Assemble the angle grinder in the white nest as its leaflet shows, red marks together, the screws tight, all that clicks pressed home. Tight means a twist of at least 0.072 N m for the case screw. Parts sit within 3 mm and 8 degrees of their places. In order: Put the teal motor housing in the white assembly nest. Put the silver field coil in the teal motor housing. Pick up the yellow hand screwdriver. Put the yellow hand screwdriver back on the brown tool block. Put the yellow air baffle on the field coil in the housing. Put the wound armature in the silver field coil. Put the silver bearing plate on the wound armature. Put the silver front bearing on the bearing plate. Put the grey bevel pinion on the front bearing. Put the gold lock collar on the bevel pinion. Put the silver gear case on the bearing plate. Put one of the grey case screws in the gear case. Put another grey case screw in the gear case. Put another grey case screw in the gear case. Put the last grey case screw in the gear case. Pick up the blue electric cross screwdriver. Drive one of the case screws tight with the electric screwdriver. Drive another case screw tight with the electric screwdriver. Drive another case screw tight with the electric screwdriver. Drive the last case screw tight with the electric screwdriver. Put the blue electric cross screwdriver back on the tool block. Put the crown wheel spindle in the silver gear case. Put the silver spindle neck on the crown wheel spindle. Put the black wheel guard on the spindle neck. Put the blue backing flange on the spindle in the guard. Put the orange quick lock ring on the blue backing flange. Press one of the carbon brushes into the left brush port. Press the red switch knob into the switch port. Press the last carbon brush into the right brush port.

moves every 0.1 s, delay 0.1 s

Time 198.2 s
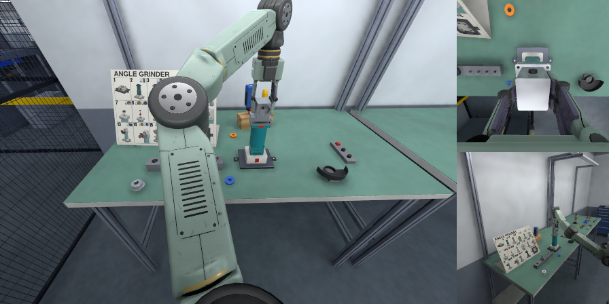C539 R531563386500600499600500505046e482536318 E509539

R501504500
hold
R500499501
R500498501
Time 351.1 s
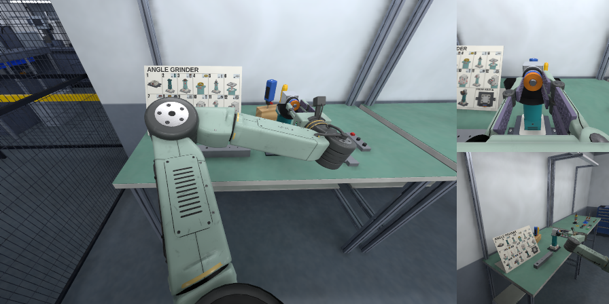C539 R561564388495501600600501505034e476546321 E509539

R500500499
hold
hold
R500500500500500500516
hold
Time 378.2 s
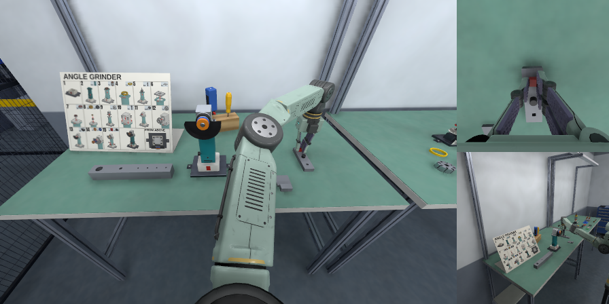C539 R582613397500600500600500501013e520559331 E509539

R500498500
R499490500
R497482500501500500500
R488483501505500500500
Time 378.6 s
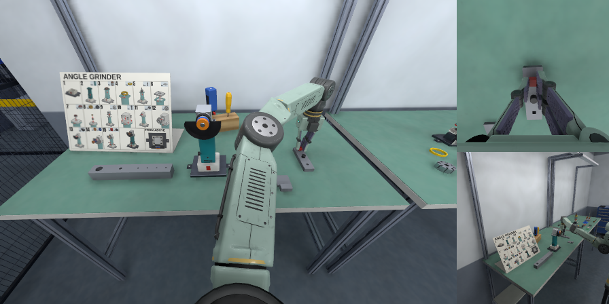C539 R581609397500600500600500501013e520557330 E509539

R477490501509501500500
R469493501512500500500e447484497
R470494499512499500500e450493497
R481496499508499500500e468498498
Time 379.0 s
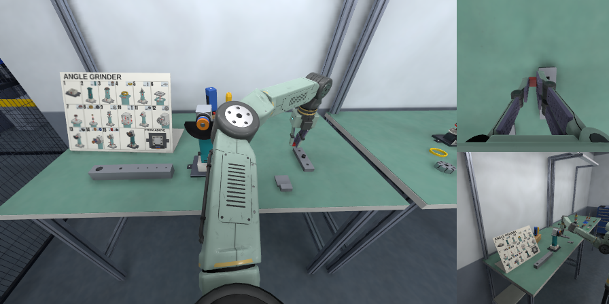C539 R570606397500599517600500501013e500550329 E509539

hold
hold
hold
B499500500
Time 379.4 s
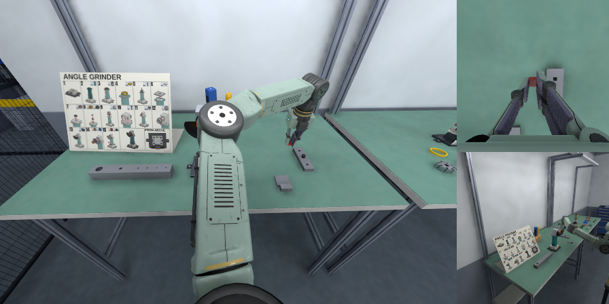C539 R568605396499598519600500501013e498550329 E509539

B492496500
B480488500
B466480500
R501497498 B457476500
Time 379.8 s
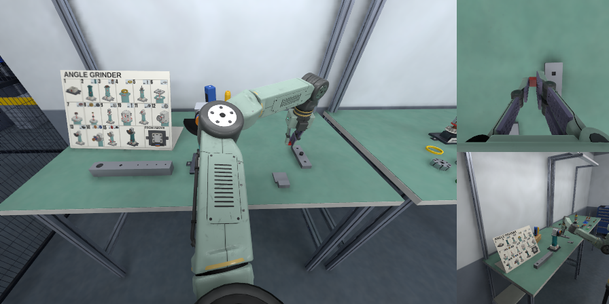C539 R568606396500598519600500501013e497550330 E509539

B454474500
B458476500
B466481500
B479489500
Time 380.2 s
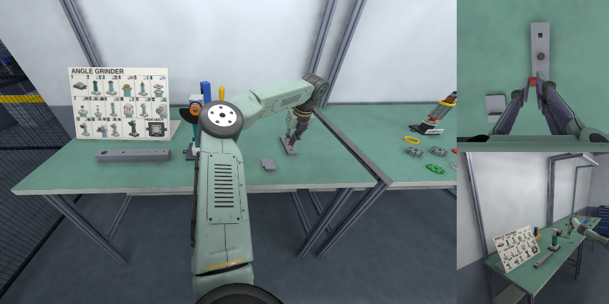C539 R568605397499598519600501501013e497551331 E509539

hold
hold
hold
hold
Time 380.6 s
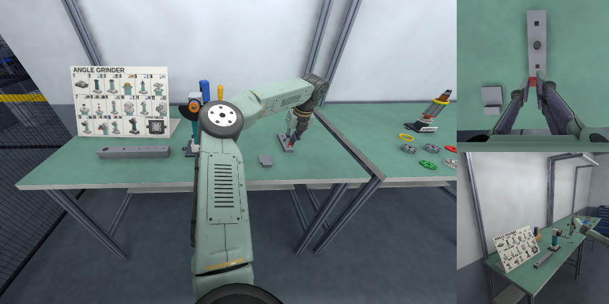C539 R568605397499598519600500501013e498550328 E509539

hold
hold
hold
R487498505509500495500e468504497
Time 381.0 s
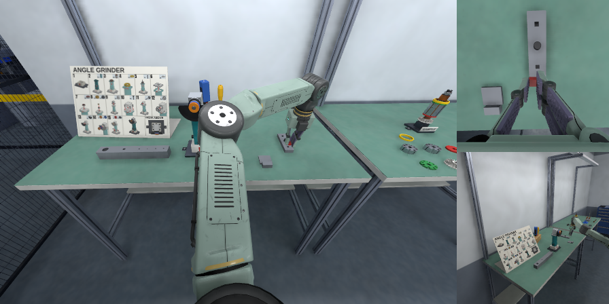C539 R568605397499598519600500501013e498551329 E509539

R472497509518500490500e438507491
R460495507523501487500e420513483
R457491503525502488500e420513474
R451489498526502490500e422509463
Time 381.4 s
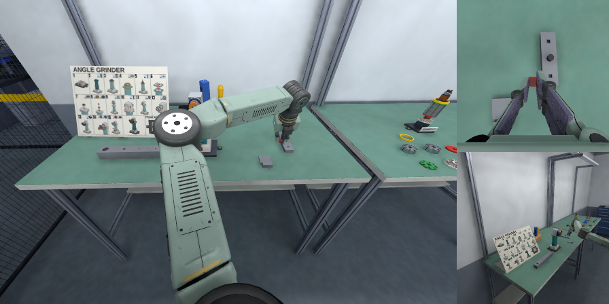C539 R553603399514586550599485497013e467555321 E509539

R447488493526502492500e429507456
R447490490523501495500e439510455
R450493490520499498500
R450497490519498500500
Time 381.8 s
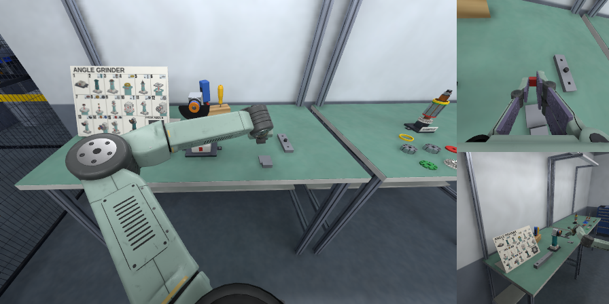C539 R533599396521564574597480490013e446557306 E509539

R450498491519497501500
R450500491518496502500e467526459
R449502491517495503500
R450503491517495504500
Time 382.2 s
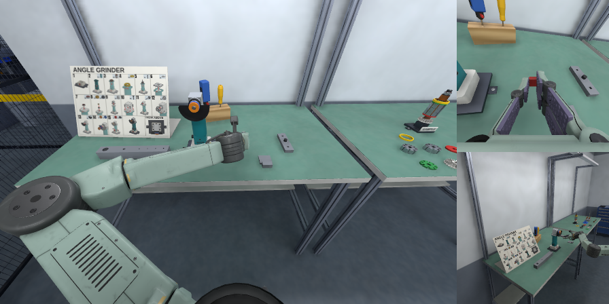C539 R511598391516542589598485490013e429567287 E509539

R453504492515495504500e480538460
R465504495511496503500e487532471
R477504497508497502500e495553479
R484503498506497502500e505582485
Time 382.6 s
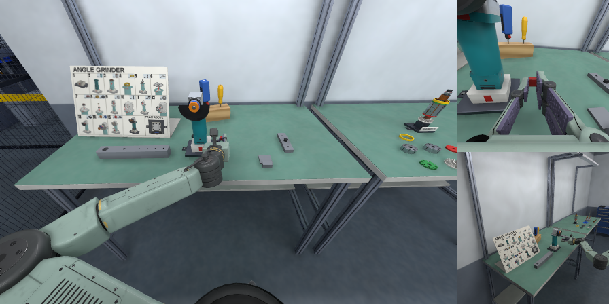C539 R494599387509524597599492493013e420582270 E509539

R484503498505497502500e517598486
R484503498505498501500e530598486
R484503498505498501500e540590487
R482504498506497502500e552585487
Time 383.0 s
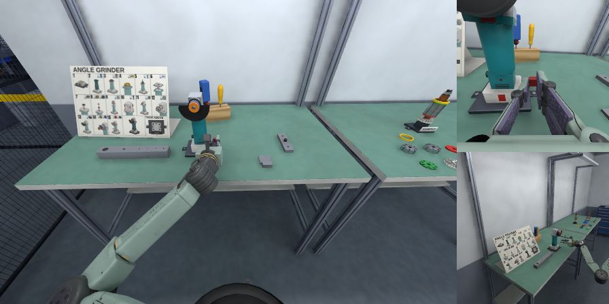C539 R487600386505517598600494496013e427620264 E509539

R480505498507497502500e557575486
R475507498508496502500e561564483
R468509497510495503500e558552479
R471508502509495503500e543533485
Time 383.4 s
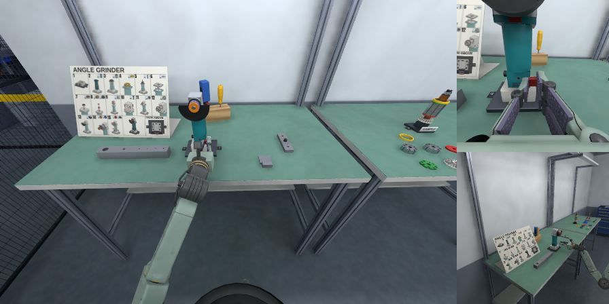C539 R477603385500507600600497500013e449651258 E509539

R484505511505497502500e522514502
R495502513e510504510
hold
R500500501
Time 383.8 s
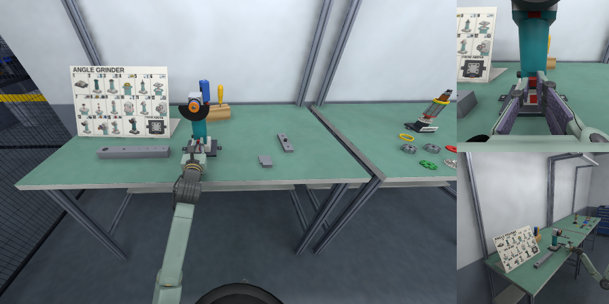C539 R471605388496500600600500504013e461660257 E509539

hold
hold
R501501501
R502502501e508505501
R502502500e511506501
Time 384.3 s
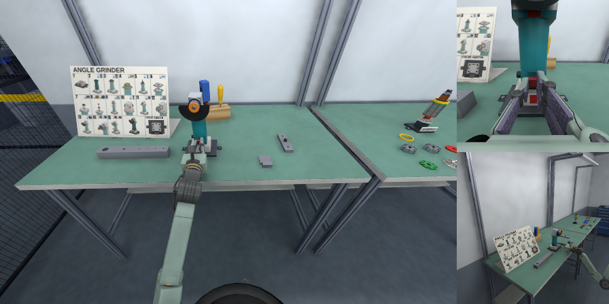C539 R471605389496500600600500504013e462660257 E509539

Re507504500
R500500501
R500500504
R500500505
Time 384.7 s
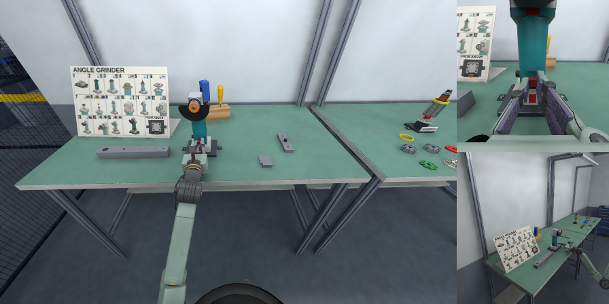C539 R471605389496500600600500504013e465662258 E509539

R500500505e504501505
R500500506
R500500507
R500500507e503500506
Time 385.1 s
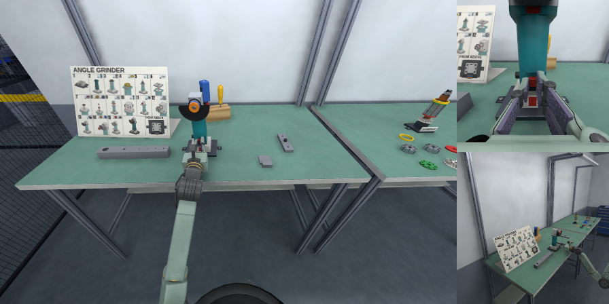C539 R471605391496500600600500504013e465662260 E509539

R500500508
R500500509
R500501510e502499508
R500502511
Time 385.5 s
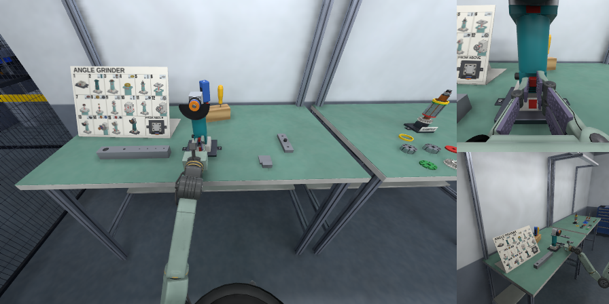C539 R471605393496500600600500504013e467662262 E509539

R500501501e497499499
hold
hold
hold
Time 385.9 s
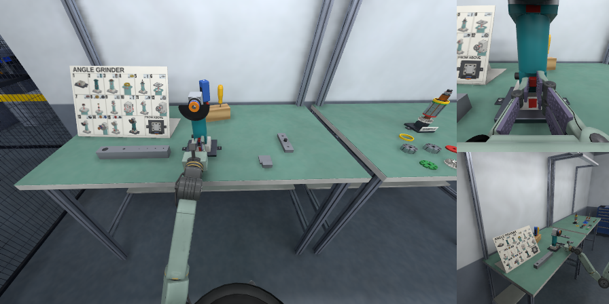C539 R471605392497500600600500503013e466662261 E509539

hold
hold
R500500500
hold
hold
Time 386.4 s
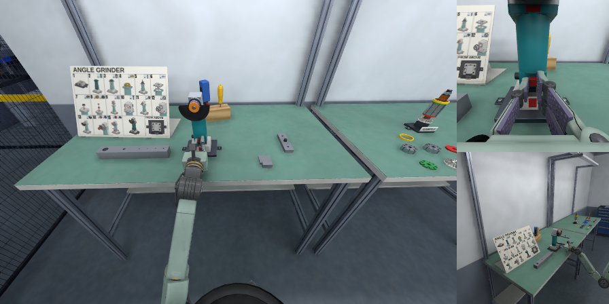C539 R471605392496500600600500504013e466662261 E509539

hold
R500500500500500500500
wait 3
R500500500500500500520
hold
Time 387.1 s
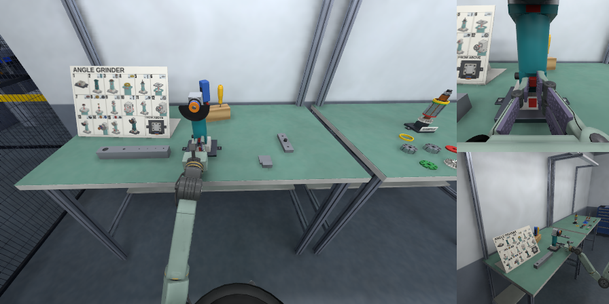C539 R471605392497500600600500503013e466662261 E509539

hold
hold
hold
hold
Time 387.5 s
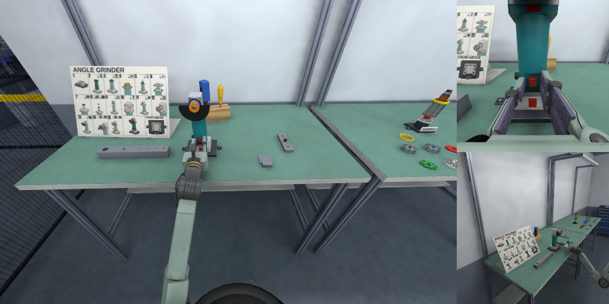C539 R471605392497500600600500503032e466662261 E509539

R500500498
R500498491
R499497484498500499500
R494496481492501496500
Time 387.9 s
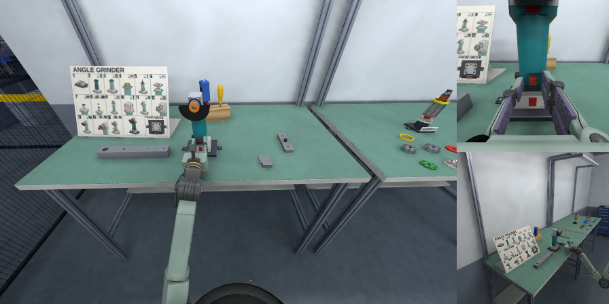C539 R471605390497500600600500503033e467663260 E509539

R489494481486503494500
R483492480482503494500
R479490477478502496500e444458506
R475487473475502500500e438445507
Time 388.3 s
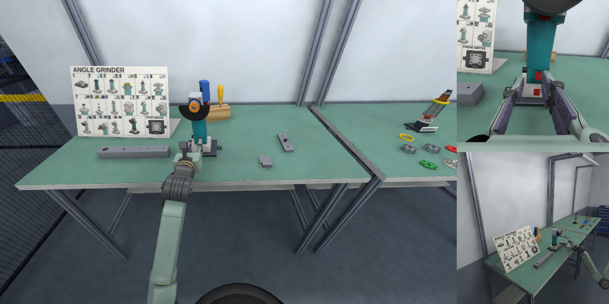C539 R467603382500517598600493501033e457657259 E509539

R472485470474501503500e442438507
R472483468473501504500e450434506
R471481467473500505500
R474482471476499504500
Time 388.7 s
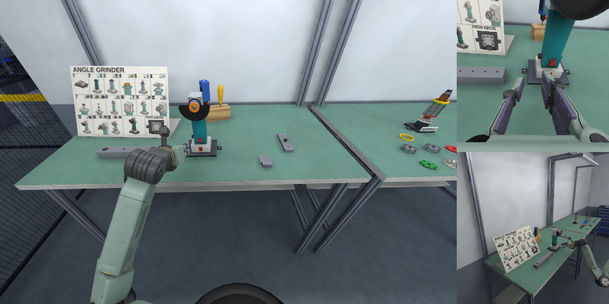C539 R456597369501552585600495502033e433632261 E509539

R480485476481499502500e477449500
R489491486489499500500e486467496
hold
R499500500499500500500
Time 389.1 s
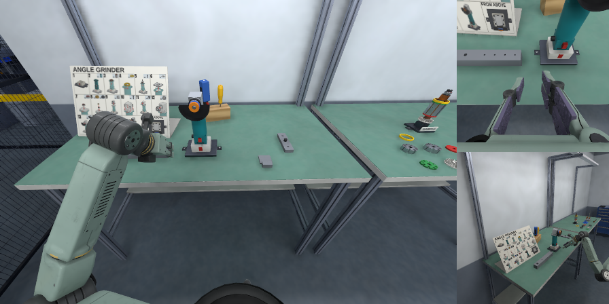C539 R448590358498573568600499504033e423612261 E509539

hold
hold
B501498500
B504493500
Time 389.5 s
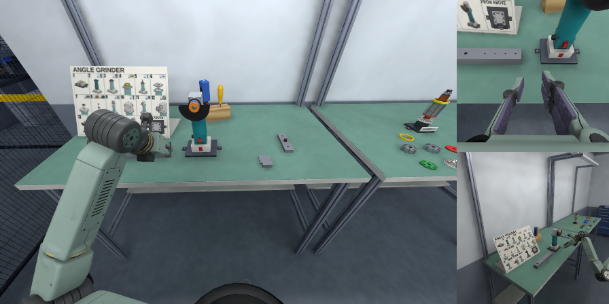C539 R447590358498574567600499504033e423611261 E509539

B507488500
B509483500
B511479500
B513475500
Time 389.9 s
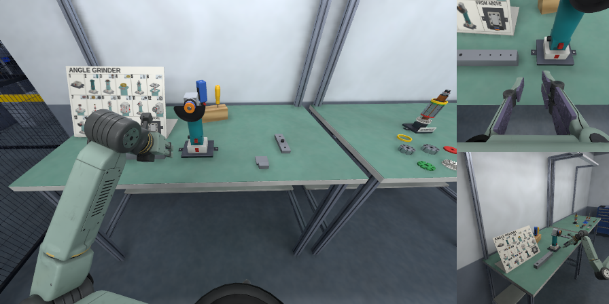C539 R447590358498574567600499504033e423611261 E509539

B516471500
B518468500
B519465500
B520462500
